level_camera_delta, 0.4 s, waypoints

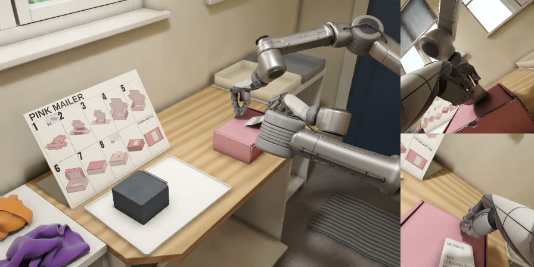R 146 689 1271, 1 100 -1, -72 2 69, 0, tips 18 47 133, 26 55 136, 6 53 134, -11 47 60. L 245 657 1206, -61 66 45, 53 75 -39, 0, tips 17 -43 134, 26 -55 135, 7 -54 135, -11 -46 60. Base. Camera 1591, 0 52 85, 100 0 0

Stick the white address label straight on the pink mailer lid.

R506502497500500500500t501510496i497492497m500498499r500499500 L489509503507502511500t496486495i498506497m500507496r500500501 B500500500
